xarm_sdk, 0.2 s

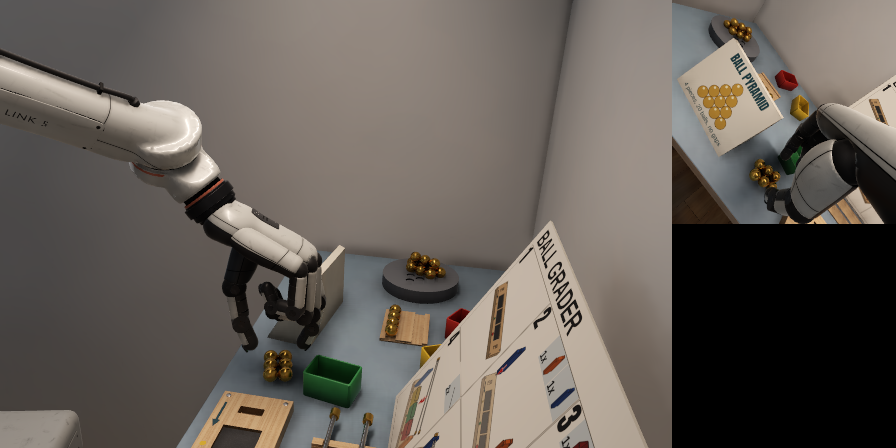R 471 151 57, 0 -17 -99, 100 2 0, 30, tips 22 31 177, 21 102 178, 9 62 106, -14 57 94, -30 55 85. Base. Camera 491 -522 484, 7 93 -37, 100 -7 3
arm.set_servo_cartesian([470.8, 150.5, 56.7, -180.0, 9.8, 90.9])
arm.set_gripper_position(187)
arm.move_thumb(21.6, 30.6, 176.6)
arm.move_index(21.4, 102.2, 177.8)
arm.move_middle(8.7, 61.7, 105.5)
arm.move_ring(-13.8, 57.2, 93.9)
arm.move_little(-30.2, 55.3, 84.9)
base.move(0.0, 0.0, 0.0)

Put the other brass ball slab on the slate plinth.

arm.set_servo_cartesian([470.2, 151.2, 55.9, -179.7, 9.8, 90.8])
arm.set_gripper_position(188)
arm.move_thumb(21.7, 30.6, 176.6)
arm.move_index(21.8, 102.6, 177.8)
arm.move_middle(8.6, 61.7, 105.6)
arm.move_ring(-13.9, 57.2, 94.3)
arm.move_little(-30.4, 56.0, 84.5)
base.move(0.1, 0.1, 0.0)
